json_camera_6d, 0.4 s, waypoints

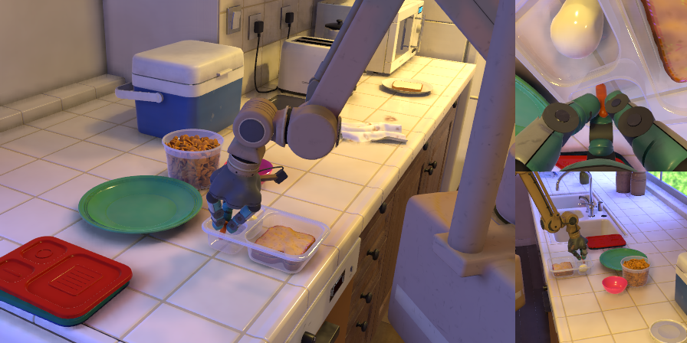R -61 93 1085, -27 82 51, 2 53 -85, 8, tips 0 -13 120, 13 8 122, -13 7 122. Camera 602, 4 -91 -42
{"arm": {"position": [-0.061, 0.093, 1.085], "rotation": [0.963, 0.217, 0.161, 0.022, 0.532, -0.846], "gripper": 0.008, "thumb": [0.000, -0.013, 0.120], "index": [0.013, 0.008, 0.122], "middle": [-0.013, 0.007, 0.122]}}

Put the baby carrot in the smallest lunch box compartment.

{"arm": {"position": [-0.061, 0.092, 1.085], "rotation": [0.963, 0.216, 0.162, 0.023, 0.532, -0.846], "gripper": 0.019, "thumb": [0.000, -0.016, 0.120], "index": [0.020, 0.011, 0.119], "middle": [-0.021, 0.011, 0.119]}}
